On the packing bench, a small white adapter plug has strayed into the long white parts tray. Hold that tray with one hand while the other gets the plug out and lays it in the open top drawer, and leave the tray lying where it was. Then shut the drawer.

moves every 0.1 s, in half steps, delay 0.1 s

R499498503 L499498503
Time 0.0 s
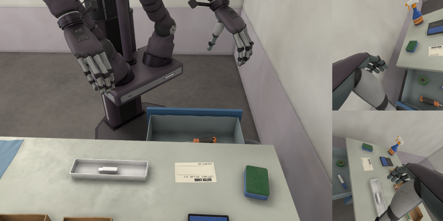C540 R451601409498600500567502426114t515476637i521609641m504609641r487610636l472611618e392553509 L549604450500600501433499574114t515524637i521391641m504391641r487390636l472389618e474564536

Rm500498500
Ri498500500m500476498r500488501l500497502
Ri496500500m501443479r501451491l498472508
Ri495500500m502434452r502429464l501433494
Ri496500500m502456447r504441438l505425460
Rm502483464r502472451l507455439
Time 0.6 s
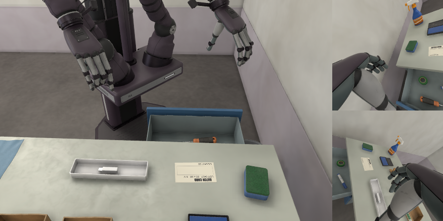C540 R451601409498600500567502426090t515475637i517609641m505552618r489559625l470576626e392553509 L549604450500600501433499574114t515524637i521391641m504391641r487390636l472389618e474564536

Rm501496486l504488456
Rm500499495r501499492l502502481
Rr500501494l501501494
Lm500502500
Li498500500m500520499r500512501l500503502
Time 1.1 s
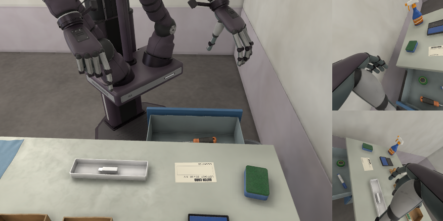C540 R451601409498600500567502426082t515475637i515609641m506535581r491532571l478531564e392553509 L549604450500600501433499574114t515524637i521391641m504391641r487390636l472389618e474564536

Li496500500m500553482r501549491l498528508
Li495500500m502565459r502571464l501567494
Li496500500m503549444r504559438l505575460
Lr502528451l507545439
Lr502505472l504512456
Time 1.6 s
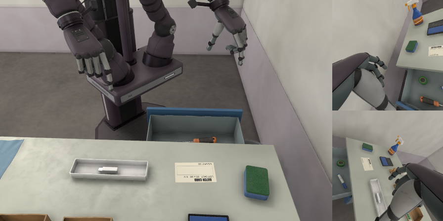C540 R451601409498600500567502426082t515475637i515609641m506535580r491533570l478531563e392553509 L549604450500600501433499574084t515525637i516391641m506460600r490463599l473458611e474564536

Lm500500495r500500491l502498481
Rt500501500i500499500 Lt500499500i500501500m500500498r500500495l501499494
R498502501499502498500t500511502i500488500 L492502498499506498500t500489502i500512500r500500498
R496508497501504497500t500513502i500488500 L477508488497516495500t500487502i500512500
R492516493502508495500t500515502i500488500 L460514477494528490500t500485502i500512500
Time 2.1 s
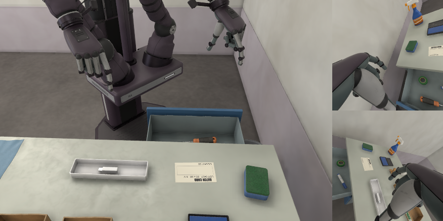C540 R451601408498600500567501426079t515477638i515606641m506535580r491533570l478531563e392553509 L549604449500600501433499574078t515523638i515394641m507465580r491468570l478469563e474564536

R485520490502510492500i500495500 L448518469493536488500i500512500
R482526485503512489500i500495500 L443518468492540486500i500505500
R481530483504514486500i500495500 L438520466491542484500i500505500
R480532481504516486500t500496498i500497500 L435520465491544484500t500497498i500503500
R478534480504516486500t500505501i500488500m500500498r500500498l500501499 L435520465493544483500t500496501i500512500m500500499r500500499l500499499
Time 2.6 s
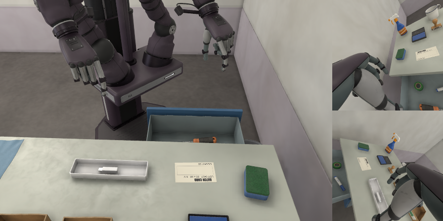C540 R448606406505600502562499421056t515493640i515592641m506535580r491533570l478531563e392553509 L539608442509600496454508589054t515507640i515410641m507465580r491468570l478469563e471562541

R478534480504516486500t500501500i500498500m500500499r500499500l500501500 L437522464493544483500t500497500i500502500m499500500r500500499l500499500
R479536479504516486500t500510501i500492500m500500498r500500498l500500499 L436524463491542484500t500491500i500509499m500500499r500500499l500500499e505492513
R479534479504516486500t500499499i500506500m500500501r500500501l500500501 L438526464491542484500t500500499i500495500m500500501r500500501l500500501
R479534479505516488500t500498499 L441526464492544486500r500500501
R477534479505516488500 L444522465492544486500
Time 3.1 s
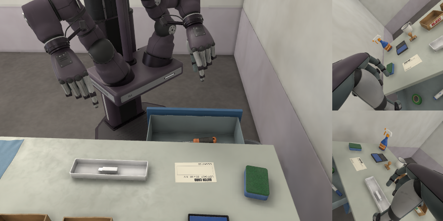C540 R444614401515599505552496414047t515498641i515584641m506535579r491532569l478532562e393553507 L526614433518597486487516598042t515499640i515419640m507465579r491468569l478468562e471560545

R477534479504516486500 L443520463492544486500
R477536479504516486500 L441520464491544484500
R476536477504516486500 L441522464491544484500
R477536479504516486500 L444522465491544484500
R476534481504514486500 L444522465492544486500
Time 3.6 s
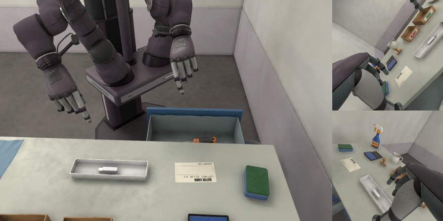C540 R440622395525597506541495409054t515494640i515590641m506535580r491532570l478532563e394553504 L514618423523594474521521595049t515503640i515413641m507465580r491468570l478468563e479557546

R477534483504516486500 L441520464492544486500e539502480
R479534482504516486500 L441520464492544486500
R479534479504516486500 L441520464492544486500
R479534479505516488500 L443520463492544486500
R478534480505516488500 L441520464492544486500
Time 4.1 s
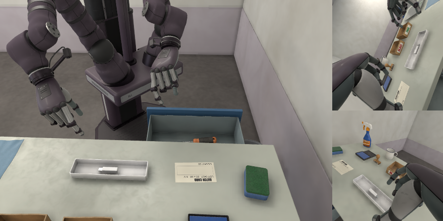C540 R435629391536593506529494404054t515494640i515590641m506535580r491532570l478532563e396554499 L501623414523589462553521582049t515503640i515413641m507465580r491468570l478468563e487558541

R478534480504516486500 L442518466492544486500
R475534480504516486500 L440520467492544486500
R478534480504514486500 L442522466492544486500
R476534481504514486500 L442524466492544486500
R477534483504516486500 L445526464492544486500
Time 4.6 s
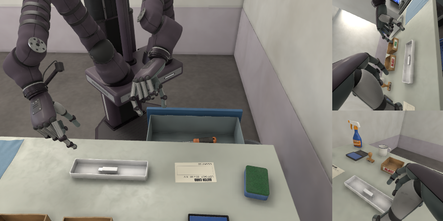C540 R431637386545589504517496402054t515494640i515590641m506535580r491532570l478532563e400554492 L488627405519585450579517559049t515503640i515413641m507465580r491468570l478468563e494562533

R477534483504516486500 L445524464492544486500e507542448
R479534482504516486500 L444522465490542487500
R479534482505516488500 L441520464489544485500
R482532485503514489500 L439520465491544484500
R486528487503512489500 L440520463491544484500
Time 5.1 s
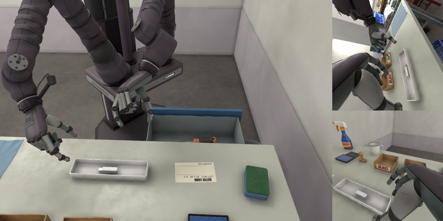C540 R427645381554584501506498400054t515494640i515590641m506535580r491532570l478532563e406556484 L475633396510580441595510530049t515503640i515413641m507465580r491468570l478468563e496571522

R487526489501512490500 L441520464494542485500
R489520492502510492500 L451518466493536488500
R490514494502508495500 L462514473494530490500
R494508497503504496500 L477508483496520493500
hold
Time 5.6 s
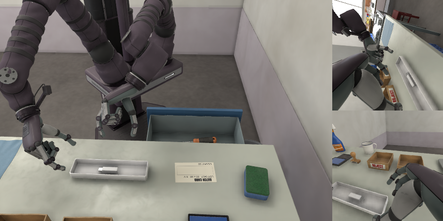C540 R424650378560580498497500400054t515494640i515590641m506535580r491532570l478532563e408558478 L463637387501576435600500500049t515503640i515413641m507465580r491468570l478468563e493585511

hold
hold
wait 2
R500498504 L499496503
R501496506 L498494505
hold
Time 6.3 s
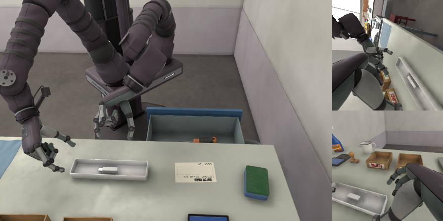C540 R424651378561580499497501400054t515494640i515590641m506535580r491532570l478532563e409558477 L461637386499576435600498496049t515503640i515413641m507465580r491468570l478468563e493588509

hold
hold
R502500503 L498500501
R508518502 L493518495
R517540502 L483538486501500502500
R519556501500502500500 L475556480503500501500
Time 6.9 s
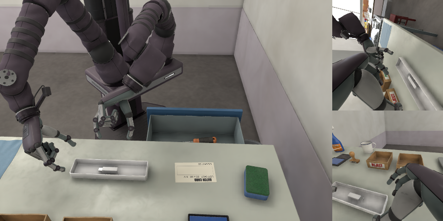C540 R424652378561580499497501400054t515494640i515590641m506535580r491532570l478532563e409558477 L461637386499576435600498496049t515503640i515413641m507465580r491468570l478468563e492588508

R519558501 L470564475
R513552502 L471558482503500501500
R510542501 L476546486
R505526502 L485526494
hold
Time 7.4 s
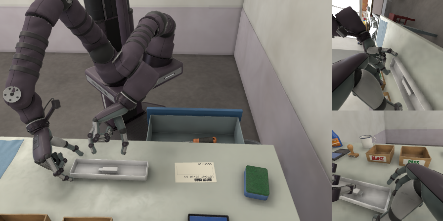C540 R428663378561580498496501400054t515494640i515590641m506535580r491532570l478532563e411562470 L455650381498577437600499496049t515503640i515413641m507465580r491468570l478468563e488599503

hold
hold
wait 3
L502500503
hold
hold
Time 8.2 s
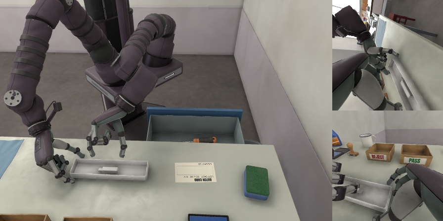C540 R428665377561580498496501400054t515494640i515590641m506535580r491532570l478532563e412562469 L454652380498577437600499496049t515503640i515413641m507465580r491468570l478468563e488601502

hold
Rt500506500i500494500
Rt500512500i500488500
Rt500512500i500488500
Rt500511500i500488500
Rt500508500i500488500
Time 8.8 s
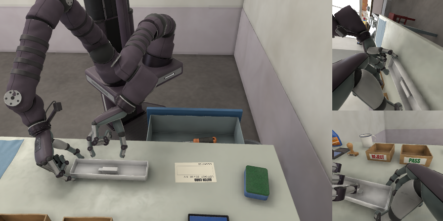C540 R428665377561580498496501400039t515504640i515580641m506535580r491532570l478532563e412562469 L454652380498577437600499496049t515503640i515413641m507465580r491468570l478468563e488601502

Rt500497500i500498499
Rt500501500i500495498m500500497r500500498l500500498
Rt500505500i501494498m500500496r500500496l500500497
Rt500507500i500495499m500500496l500500497
Rt500510499i500492499m500500496r500501496l500500497
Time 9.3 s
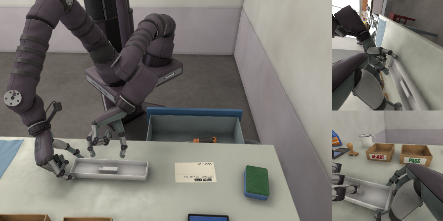C540 R428665377561580498496501400037t515504640i515575640m506536577r491532568l478532561e412562469 L454652380498577437600499496049t515503640i515413641m507465580r491468570l478468563e488601502

Rm500500496r500501496l500500497
Rm500500496l500501497
Rt500507500i501490499m501500496r500501497l500501497
Rm501500496r500501497l500501497
L499500503
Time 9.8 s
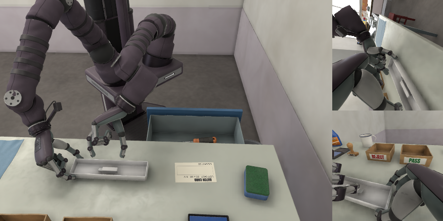C540 R428665377561580498496501400035t515506640i514576641m506536571r491534563l478533556e412562469 L454652380498577437600499496049t515503640i515413641m507465580r491468570l478468563e488601502

Rm500501497r500501497l499501497 L499520494499500498500
L498544485496502497500
L496558481
Ri501491498m500501498r500502499l500502499 L497558483496500500500
L497546490
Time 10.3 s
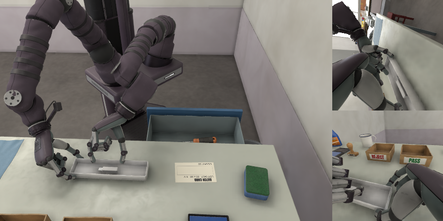C540 R428665377561580498496501400036t515505640i515576641m507537567r491535559l477534553e412562469 L454658378498577436600498495049t515503640i515413641m507465580r491468570l478468563e487606500

L500534496
L499518498
hold
hold
hold
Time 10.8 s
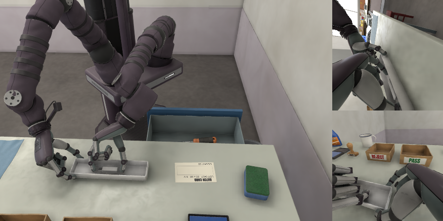C540 R428665377561580498496501400036t515505640i515576641m507537565r491537558l477536552e412562469 L453664376498576435600499496049t515503640i515413640m507465580r491468570l478468563e487612499

Lt500494500i501506500
Lt500488500i501512500
Lt500488500
Lt500491500i500512500
Lt500503500i500502500m500500499
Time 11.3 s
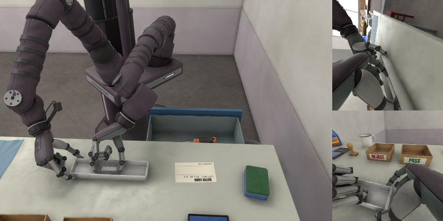C540 R428665377561580498496501400036t515505640i515576641m507537565r491537558l477536552e412562469 L453664376498576435600499496037t515494640i515420641m507465580r491468570l478468563e487612498

Lt501503500i501502499m500500497r500500498l500500498
Lt501502500r500499497l500500497
Lt501498500i501504500m500500497r500499497
L503500505m500500498r500499498l500500498
L501488506
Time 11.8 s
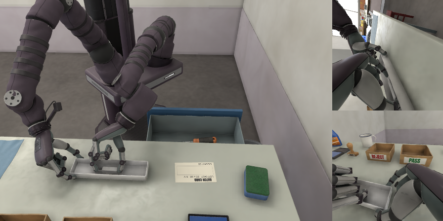C540 R428665377561580498496501400036t515505640i515576641m507537565r491537558l477536552e412562469 L453665376498576435600499496039t514497640i514421640m507465577r491467567l478468560e487612498

L500472509m500500499r500500499
L496448518t500497500
L496434525m500500499
L498434529
L500446528
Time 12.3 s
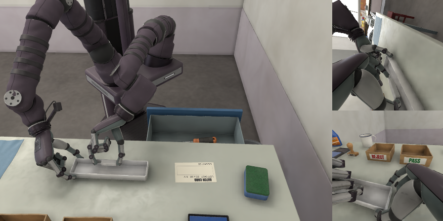C540 R428665377561580498496501400036t515505640i515576641m507537565r491537558l477536552e412562469 L453657379498576435600498496038t515496640i515422641m507465575r491467566l478468559e487605500

L501464518
hold
hold
L500498504
hold
hold
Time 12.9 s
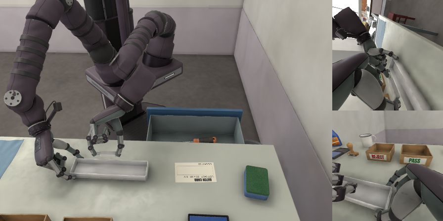C540 R428665377561580498496501400036t515505640i515576641m507537565r491537558l477536552e412562469 L453651381498576435600498496037t515496640i515422641m507465575r491467566l478468559e488598503

L524500523506502499500e507488505
L552504544514504497500
L584508568521508497500
L601510581528508496500
L606514587530510497500
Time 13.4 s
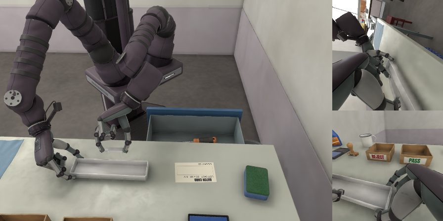C540 R428665377561580498496501400036t515505640i515576641m507537565r491537558l477536552e412562469 L460652387498580440600497493037t515496640i515422641m507465575r491467566l478468559e492593505

L605514590532510496500
L605514593532510496500
L602512596532510496500e546474520
L602516596532510496500
L600522593530510497500
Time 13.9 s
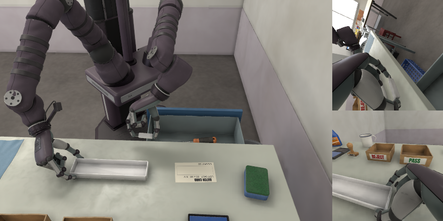C540 R428665377561580498496501400036t515505640i515576641m507537565r491537558l477536552e412562469 L482656407497591459599497486037t515496640i515422641m507465575r491467566l478468559e505584511

L596542586529508498500
L590562578526508497500
L574588566521506497500
L555610554515504498500e524532482
L538626539509502500500
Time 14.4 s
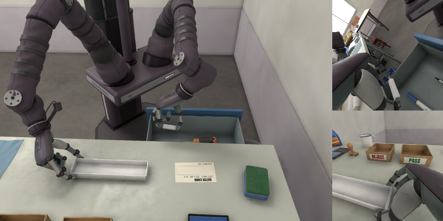C540 R428665377561580498496501400036t515505640i515576641m507537565r491537558l477536552e412562469 L502667425497597477598499479037t515496640i515422641m507465575r491467566l478468559e515583513

L526632527
L517632518
L512624516
L507602512
L503578510499500498500
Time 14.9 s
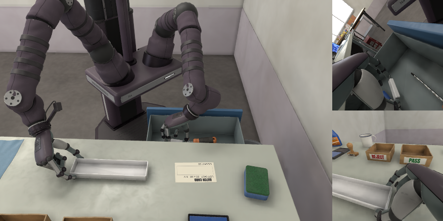C540 R428665377561580498496501400036t515505640i515576641m507537565r491537558l477536552e412562469 L508695431496598481598499478037t515496640i515422641m507465575r491467566l478468559e519594508

L501554506
L500540504
L501522502500500500500
hold
hold
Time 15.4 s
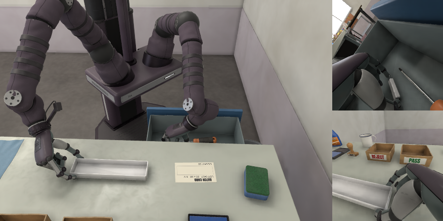C540 R428665377561580498496501400036t515505640i515576641m507537565r491537558l477536552e412562469 L509708432497598481598499478037t515496640i515422641m507465575r491467566l478468559e521600505

L499500503
Le492502498
hold
hold
hold
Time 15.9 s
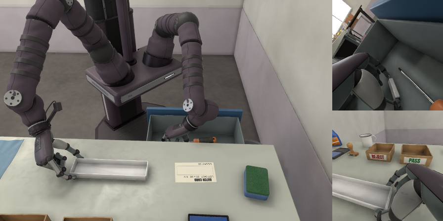C540 R428665377561580498496501400036t515505640i515576641m507537565r491537558l477536552e412562469 L508708432497598481598499478037t515496640i515422641m507465575r491467566l478468559e520600505

Lt500498500
Lt500499500i500501500
Lt500501500i500499500
Lt500503500i500496500
Lt500506500i500494500
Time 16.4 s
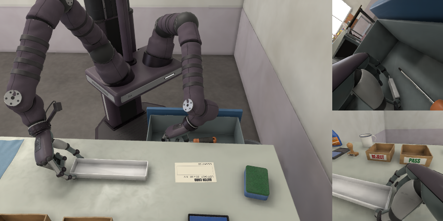C540 R428665377561580498496501400036t515505640i515576641m507537565r491537558l477536552e412562469 L508708432497598481598499478038t515497640i515422641m507465575r491467566l478468559e520600505

Lt500508500i500490500m500500502r500501502l500500502
Lt500504500i500490500m500500503r500501503
Li500492500m500500504l500500503
Lr500500502
Li501498500m500500502
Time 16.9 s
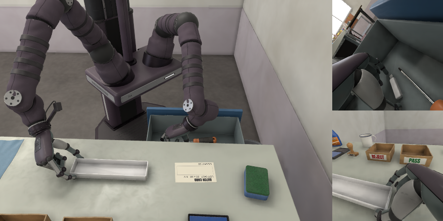C540 R428665377561580498496501400036t515505640i515576641m507537565r491537558l477536552e412562469 L508709432497598482598499478051t515504640i515410641m507465578r491468569l478468561e520601505

L501494502
L502468503i501501500
L503434505500498500500i500502500
L505396509499488503500i500503500
L509376516500476504500i499503500
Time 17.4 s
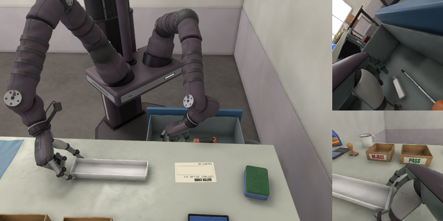C540 R428665377561580498496501400036t515505640i515576641m507537565r491537558l477536552e412562469 L509702432497598481598499479051t514504640i516410641m507465580r491468570l478468563e520598506

L515368526499466507500e505402566
L522374538499460507500
L531394560499456507500
L539420586500454509500
L547452609500456509500
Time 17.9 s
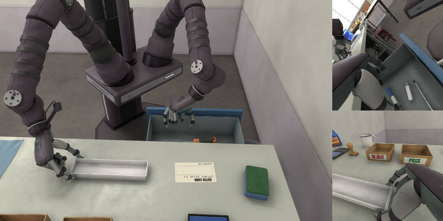C540 R428665377561579498496501400036t515505640i515576641m507537565r491537558l477536552e412563469 L514677440498598480600503506050t514504640i515413641m507465580r491468570l478468563e521577521

L552478625502458508500
L554494630501462506500e526440604
L552498629501462506500
L553498626499462507500
L553498624501462506500
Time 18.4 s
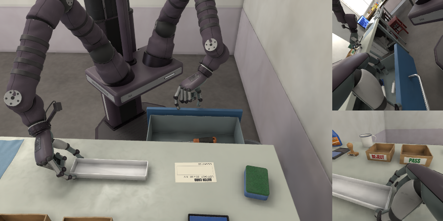C540 R428665377561580498496501400036t515505640i515576641m507537565r491537558l477536552e412563469 L525673466499598479593509536050t515504640i515413641m507465580r491468570l478468563e527561545

L552508622501464506500
L550522614501464506500
L542550587501470506500
L530574554500476504500e534520488
L520592523501484502500
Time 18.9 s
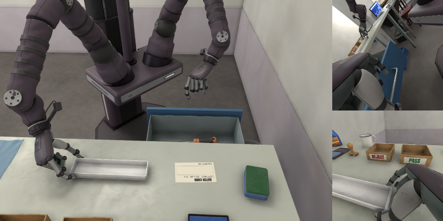C540 R428665378561579498496501400036t515505640i515576641m507537565r491537558l477536552e412563469 L535678489500598479580513559050t514504640i515413641m507465580r491468570l478468563e533556564

L513598507501488502500
L510588501501490502500
R499498503 L507574501499492503500
L505546502
L501522502
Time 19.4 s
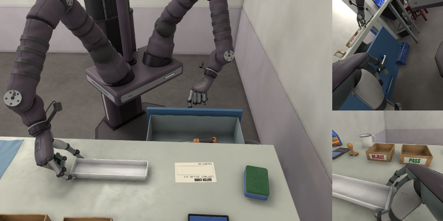C540 R428665377561580498496501400036t515505640i515576641m507537565r491537558l477536552e412563469 L538697491500598480574514566050t514504640i515413641m507465580r491468570l478468563e543565553

hold
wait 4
L500498500
hold
hold
hold
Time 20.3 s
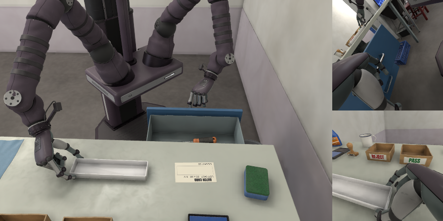C540 R428665377561580498496501400036t515505640i515576641m507537565r491537558l477536552e412563469 L538698491500598479574514566050t515504640i515413641m507465580r491468570l478468563e545567552

Rt500505500i500494500 L500500491
Rt500502500i500498500 L501500481
Rt500499500i500501500 L500500470
R499494503t500497500i500503500 L498498464
R496474505t500495500i500505500 L496496452
R488450511t500485499i500517499m500498506r500498505l500498504 L494494437
